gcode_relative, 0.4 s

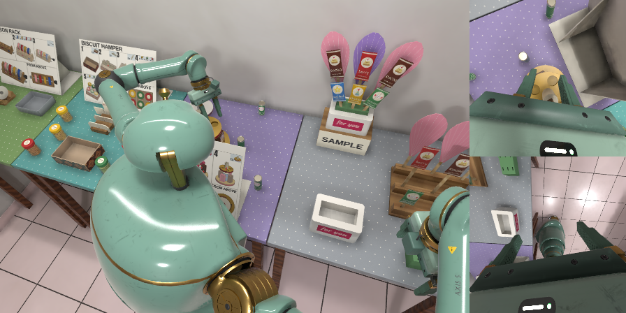R 411 -371 378, 0 0 -100, -58 -82 0, 110. L 364 402 211, 1 -44 -90, -100 -1 0, 45. Base. Camera 16 -371 1049, 29 53 -79, 83 -55 -6

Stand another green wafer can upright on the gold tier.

T2 G91 G1 X13.9 Y-96.9 Z-34.8 A4.8 B-0.1 C-10.7 S49.6
